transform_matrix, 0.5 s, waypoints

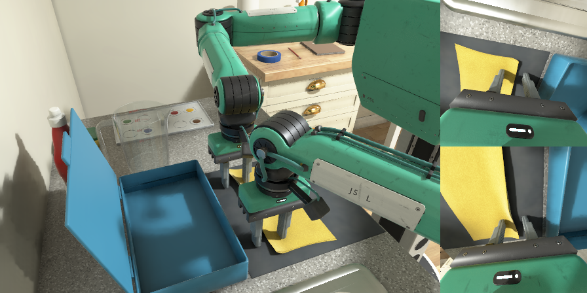R 564 -32 16, 0 -1 -100, 100 -9 0, 39. L 582 135 16, 1 1 -100, 100 -10 1, 41. Base. Camera 825 454 485, -34 -75 -57, -90 43 -2
right matrix: 0.085 0.996 0.001 0.564 0.996 -0.085 -0.007 -0.032 -0.007 0.002 -1.000 0.016; gripper: 0.039
left matrix: 0.096 0.995 0.013 0.582 0.995 -0.096 0.010 0.135 0.011 0.012 -1.000 0.016; gripper: 0.041
base: 0.000 0.000 0.000

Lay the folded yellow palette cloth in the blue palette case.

right matrix: 0.086 0.996 0.000 0.557 0.996 -0.086 -0.007 -0.032 -0.007 0.001 -1.000 0.015; gripper: 0.041
left matrix: 0.096 0.995 0.012 0.575 0.995 -0.096 0.009 0.136 0.010 0.011 -1.000 0.015
base: 0.000 0.000 0.001
